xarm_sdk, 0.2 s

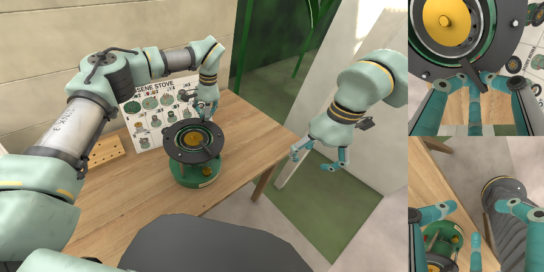R 441 -225 260, 0 0 -100, -98 19 0, 65, tips 0 -41 143, 35 20 142, -35 20 143. L 604 109 222, -3 4 -100, 25 97 3, 4, tips 0 14 146, 4 -6 144, -6 -6 143. Base. Camera 106 15 639, 68 14 -72, 20 -98 0
right.set_servo_cartesian([440.9, -224.8, 260.1, 179.9, 0.2, -101.1])
right.set_gripper_position(389)
right.move_thumb(0.0, -40.6, 142.7)
right.move_index(34.8, 20.0, 142.5)
right.move_middle(-35.3, 20.4, 142.7)
left.set_servo_cartesian([603.7, 108.6, 222.1, 178.2, -2.0, 165.3])
left.set_gripper_position(22)
left.move_thumb(0.0, 14.1, 145.6)
left.move_index(4.4, -5.8, 144.1)
left.move_middle(-5.7, -5.8, 143.2)
base.move(0.0, 0.0, 0.0)

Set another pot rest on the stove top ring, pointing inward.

right.set_servo_cartesian([440.8, -224.9, 260.2, 179.9, 0.2, -101.1])
right.move_thumb(0.0, -40.1, 142.4)
right.move_index(34.6, 20.1, 142.7)
right.move_middle(-35.4, 20.5, 142.7)
left.set_servo_cartesian([601.1, 108.9, 222.8, 178.0, -1.6, 164.3])
left.set_gripper_position(121)
left.move_thumb(0.0, -10.6, 130.9)
left.move_index(-20.1, 11.6, 121.2)
left.move_middle(17.8, 10.5, 122.4)
base.move(0.0, -0.1, 0.0)
